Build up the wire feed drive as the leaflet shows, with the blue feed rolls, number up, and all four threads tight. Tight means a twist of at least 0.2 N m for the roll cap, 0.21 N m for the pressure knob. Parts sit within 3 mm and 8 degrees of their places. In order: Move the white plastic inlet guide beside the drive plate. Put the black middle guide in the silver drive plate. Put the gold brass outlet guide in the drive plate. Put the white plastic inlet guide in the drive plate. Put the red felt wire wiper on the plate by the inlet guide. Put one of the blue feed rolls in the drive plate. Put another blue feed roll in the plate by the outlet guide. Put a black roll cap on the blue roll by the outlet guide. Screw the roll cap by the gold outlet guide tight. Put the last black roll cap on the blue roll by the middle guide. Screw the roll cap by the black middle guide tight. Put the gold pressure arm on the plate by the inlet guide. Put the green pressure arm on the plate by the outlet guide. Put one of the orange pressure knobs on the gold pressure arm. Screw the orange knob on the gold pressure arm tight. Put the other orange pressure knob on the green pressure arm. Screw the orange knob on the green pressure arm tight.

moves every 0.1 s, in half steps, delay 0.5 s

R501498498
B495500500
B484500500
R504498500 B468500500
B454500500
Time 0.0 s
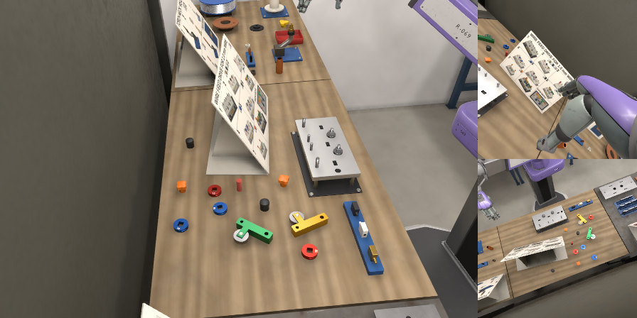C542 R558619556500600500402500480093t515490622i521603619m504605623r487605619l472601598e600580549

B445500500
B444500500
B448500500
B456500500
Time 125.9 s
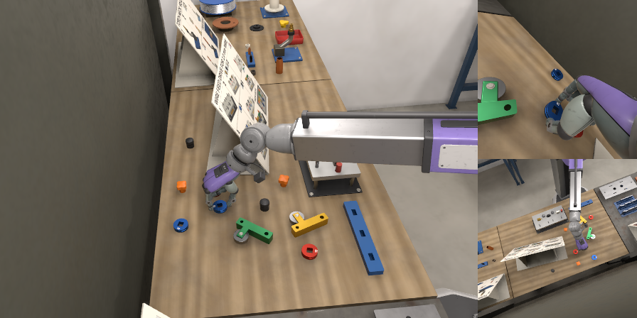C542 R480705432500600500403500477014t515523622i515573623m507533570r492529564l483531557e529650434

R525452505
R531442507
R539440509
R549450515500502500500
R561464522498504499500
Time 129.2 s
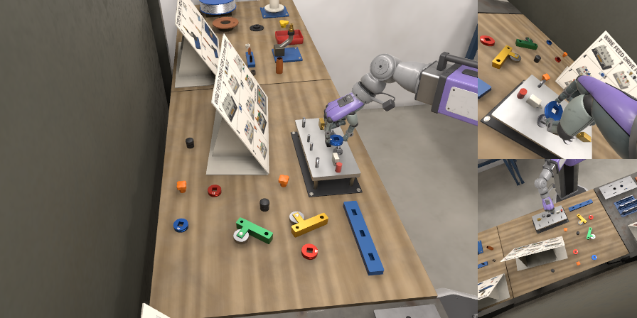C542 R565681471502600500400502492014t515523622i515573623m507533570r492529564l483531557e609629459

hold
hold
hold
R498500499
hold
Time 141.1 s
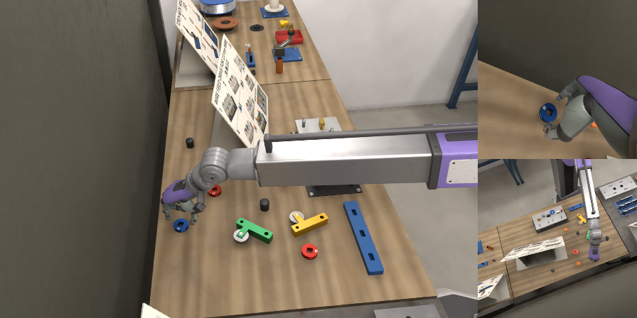C542 R454703418500600500403500525028t515516622i515581623m507536586r492531577l482532570e506648411

Rt500496501i500503500m500501501r500500501l500500501
Rt500501500i499500500
Rt500498500i500502500
Ri500501500
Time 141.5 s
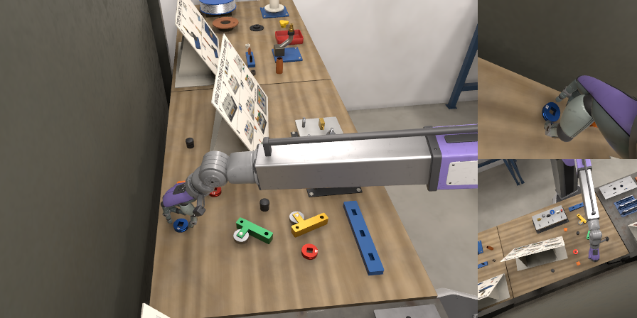C542 R454705418500600500403500525023t516519621i515577623m506535585r491531577l482532569e506651411

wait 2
R502500501
hold
R503500499
R503500499
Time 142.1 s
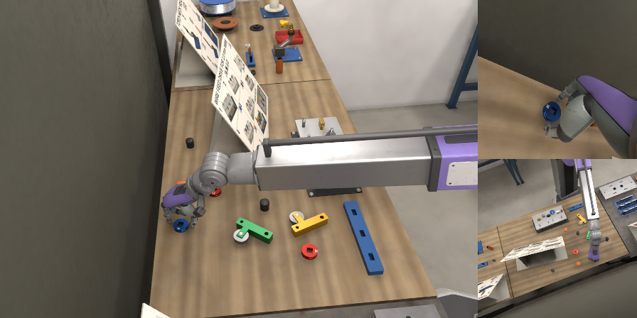C542 R453706418500600500403500525027t515516622i515580623m506536586r491531578l482532570e506651411

hold
R502500501
hold
R502500501
hold
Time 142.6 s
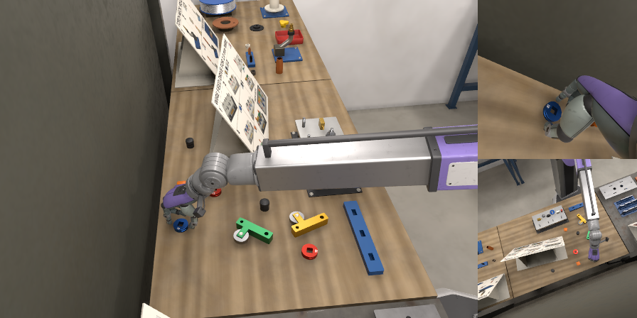C542 R454706418500600500403500525027t515516622i515580623m506536586r491531578l482532570e506652411

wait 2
Rt500503500i500502500
Rt500505500i499500500
Rt500504500
Ri500499500
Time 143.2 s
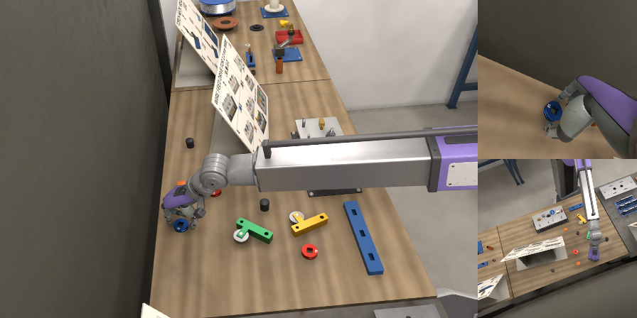C542 R453707418500600500403500525027t515516622i515580623m506536586r491531578l482532570e506652411

hold
hold
Rt500496500i500499500
hold
hold
Ri500499500
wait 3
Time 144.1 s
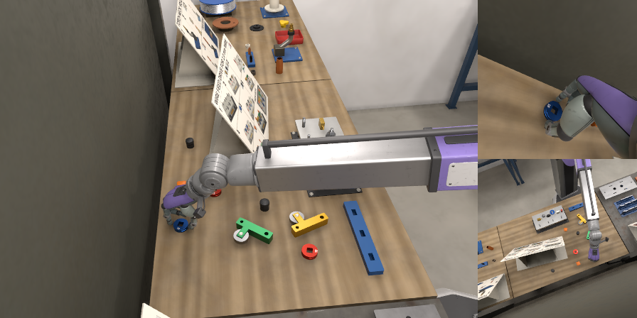C542 R453707418500600500403500525026t515517622i515579623m506536586r491531578l482532570e506652411

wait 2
Rt500503500i500501500r500500499
Rt500508499i500496500m500499497r500499496l501500498
Rt501512498i501491500m500498496l502499496
Rm500498496r500499496
Rt501514498i501487498m500498496r500499496l502500496
Rt500514498i501486498m500498496r500499496l502500496
Rt500514498m500499496r500499496l501499496
Rm500499496r500499496l501499496
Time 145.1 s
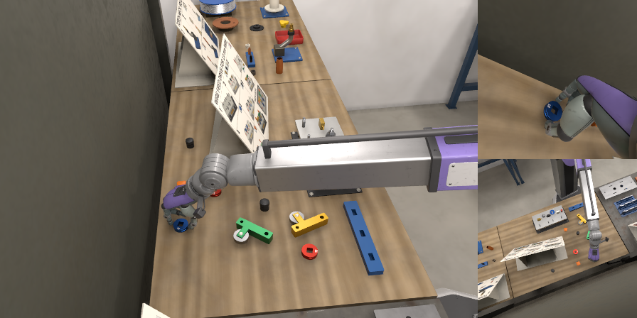C542 R453707418500600500403500525018t516522621i515574623m507535584r492531576l482532568e506652411

Rt501514497m500499496r500499496l500500496
Rm500499496r500499496
Rm500499496r500499496l500500498
hold
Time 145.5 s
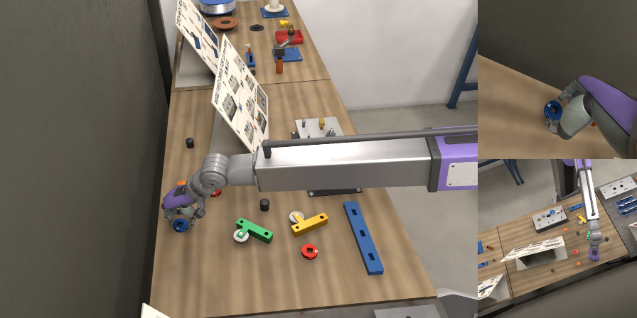C542 R453707418500600500403500525014t515524622i515573623m507533579r492529572l484531563e506652411

Rm500500497r500500497l500501499
R503496499
R503494499
R502492501m500500498r500501498l501500500
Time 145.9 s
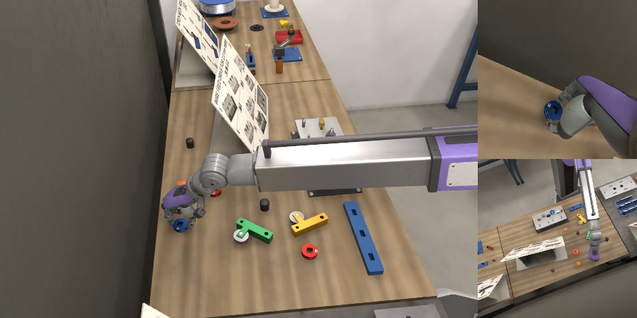C542 R453707418500600500403500525013t515524622i515573623m507532573r492528567l483530558e506652411

R500490500
R502490501
R503490499
R502492501
hold
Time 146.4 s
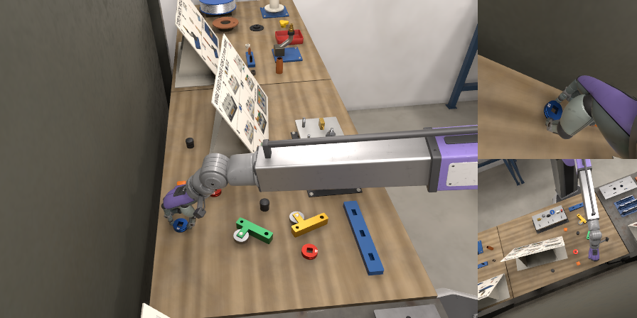C542 R454706418500600500403500525014t515524622i515573623m507532571r492528565l483531557e506652411

R502494501
hold
hold
hold
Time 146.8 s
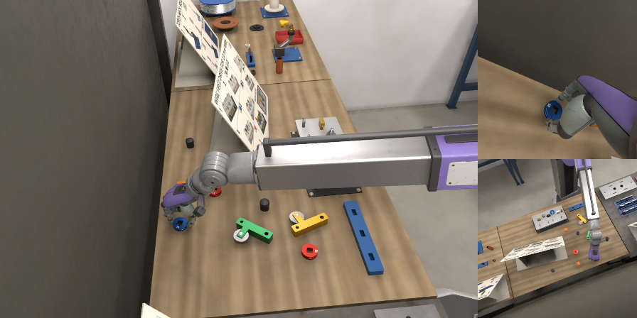C542 R454705418500600500403500525014t515524622i515573623m507532570r492529564l483531556e506650411

hold
hold
hold
hold
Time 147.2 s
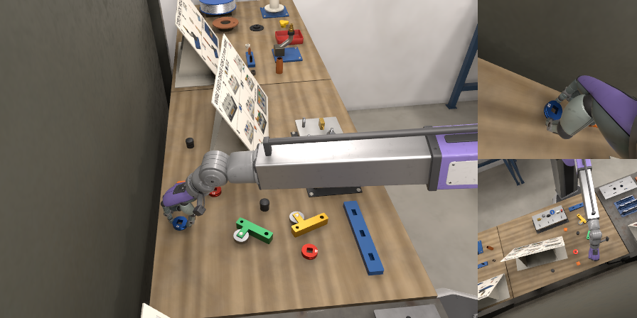C542 R454705418500600500403500525014t515524622i515573623m507532570r492529564l483531556e506650411

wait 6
R506490501
R515480502
R529466506
R540456507
R546446509
R550442509
R555448517498498499500
R562460525499496497500t501515496r500500498
R565472532499494497500
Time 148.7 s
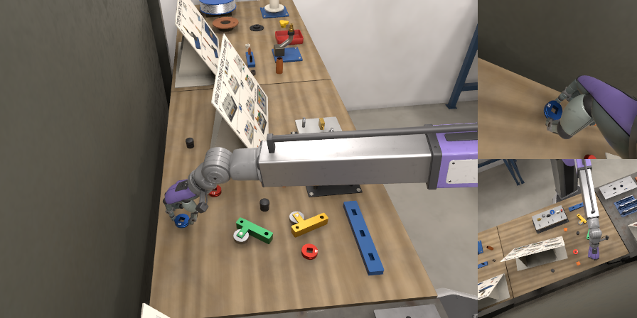C542 R457700419500600500403499525014t515524622i515573623m507532570r492529564l483531556e511645412

R567480535500492500500
R571484537498492499500
R571482540499494497500
R571482540499494497500
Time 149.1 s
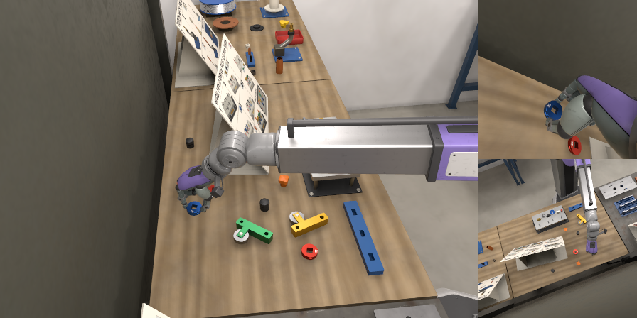C542 R467690421500600500403500524014t515524622i515573623m507532570r492529564l483531556e522637415

R571482540501492498500
R571482540500492500500
R572482539498492499500
R571482540499494497500
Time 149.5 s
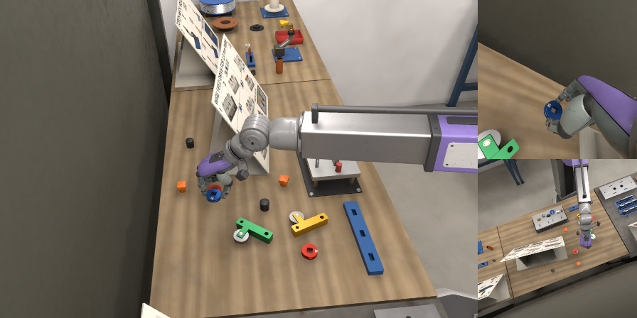C542 R481687428500600500402500520014t515524622i515573623m507532570r492529564l483531556e535634422

R568482538499494497500
R570484539499494497500
R573486541498492499500
R573486541500492500500
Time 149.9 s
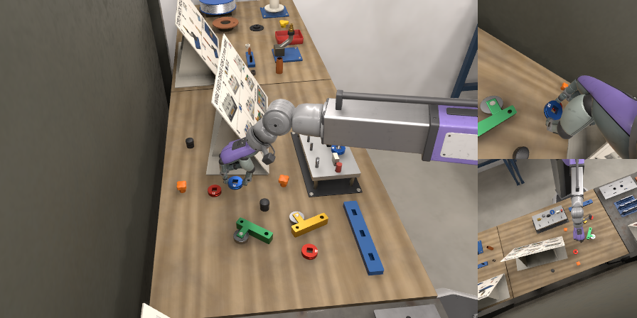C542 R495683436501600500401501515014t515524622i515573623m507532570r492529564l483531556e548631429

R571484540501492498500
R571484540499492497500
R571484540499494497500
R568486543499494497500
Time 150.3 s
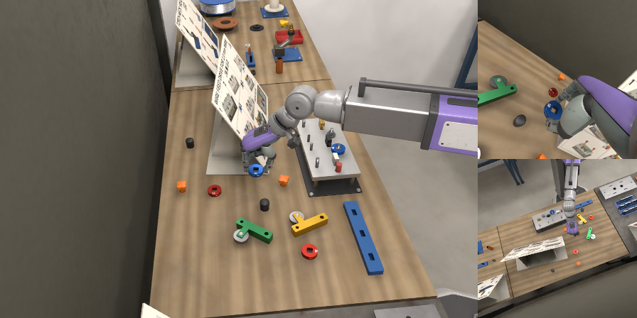C542 R509680444502600499401502510014t515524622i515573623m507532570r492529564l483531556e561628437

R565490548501494498500
R559496554500494500500
R555498556500494500500
R555500556499494497500
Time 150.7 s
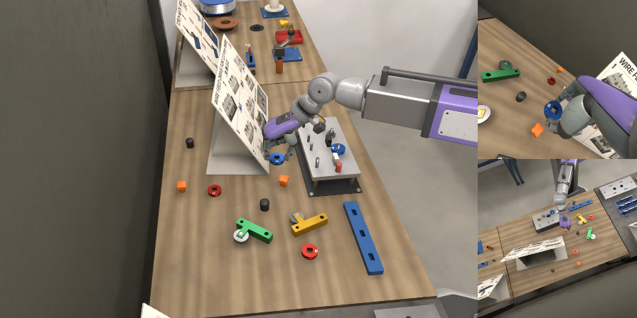C542 R523678452502600499400502504014t515524622i515573623m507532570r492529564l483531556e573626444

R557500557499494497500
R557500557500496500500
R554498558500496500500
R556496559501496498500
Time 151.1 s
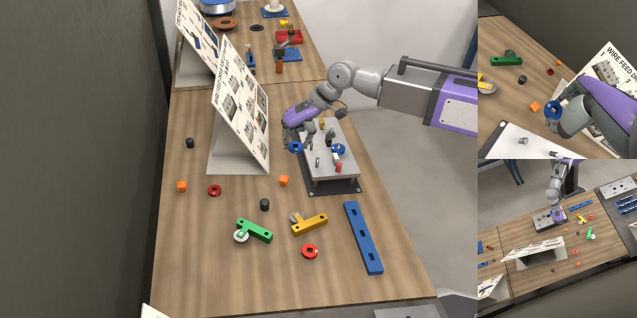C542 R536676462502600499400502500014t515524622i515573623m507532570r492529564l483531556e584625453

R556496559501494498500
R556498559500494500500
R553504555500496500500
R547516542
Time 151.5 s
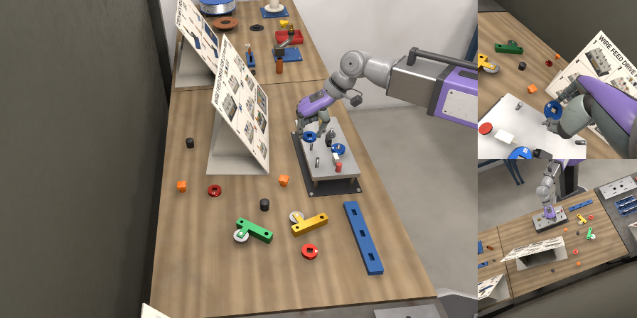C542 R547677474503600499400503497014t515524622i515573623m507532570r492529564l483531556e593625464

R535524528501498498500
R521524515
R512516507
R506508501
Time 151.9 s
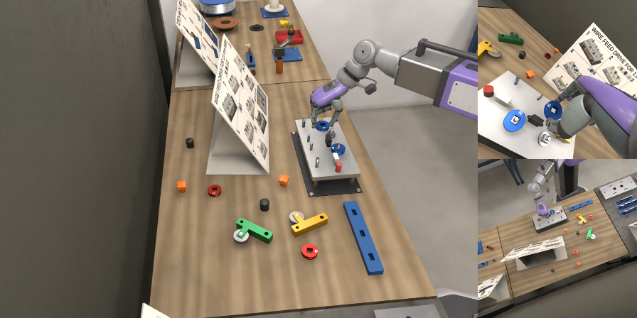C542 R558676486503600499400503493014t515524622i515573623m507532570r492529564l483531556e601625474

R503502499
hold
hold
hold
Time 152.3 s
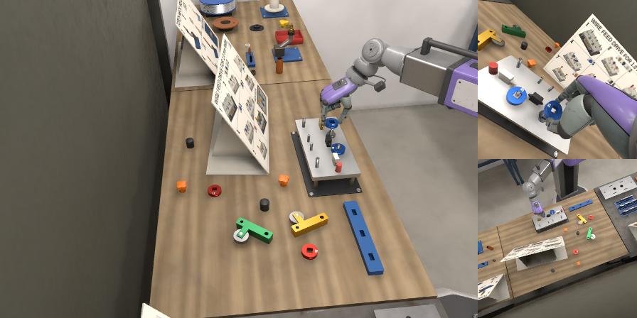C542 R564681491503600499400503492014t515524622i515573623m507532570r492529564l483531556e605629478

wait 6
R498500499
hold
hold
hold
R500498496
R500500496
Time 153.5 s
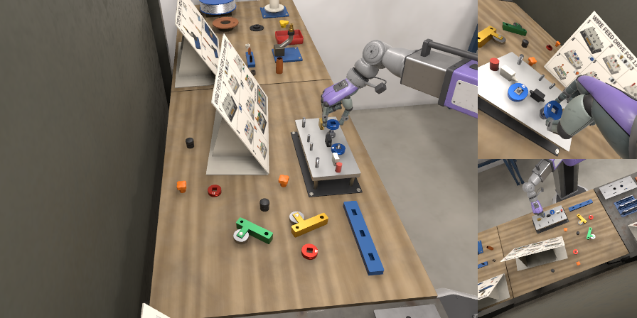C542 R564682492504600499400503492014t515524622i515573623m507532570r492529564l483531556e605629478

R499502495
R499504497
R499508497
R501510498
R501508498
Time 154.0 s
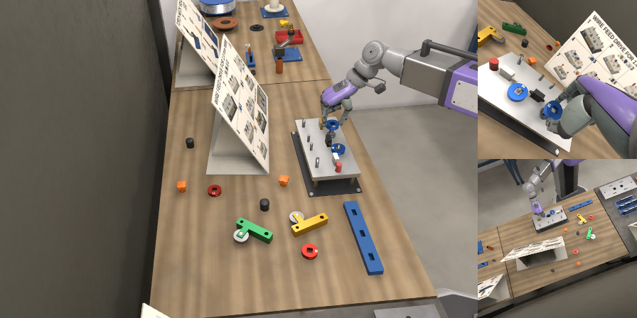C542 R564682491504600499400503492014t515524622i515573623m507532570r492529564l483531556e605629478

R501506498
hold
R501502498
hold
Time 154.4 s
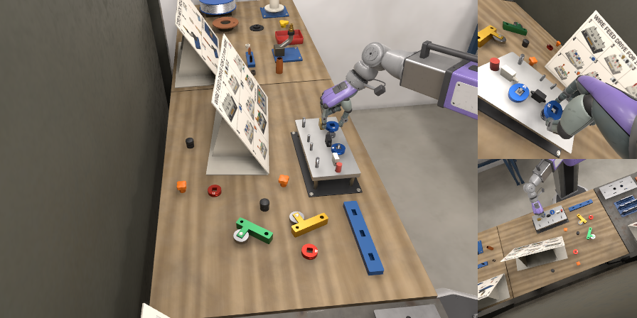C542 R564684491504600499400503492014t515524622i515573623m507532570r492529564l483531556e605631477

hold
hold
hold
hold
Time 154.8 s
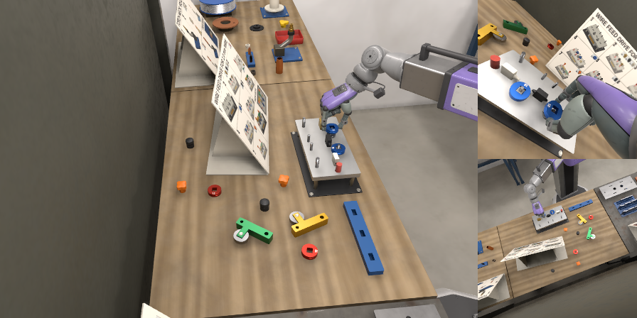C542 R564685491503600499400503492014t515524622i515573623m507532570r492529564l483531556e605632477

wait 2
R500498500
hold
R499500502498502499500
hold
R500502500500500500500
R501502498
R501502498
R501502498
R501504498
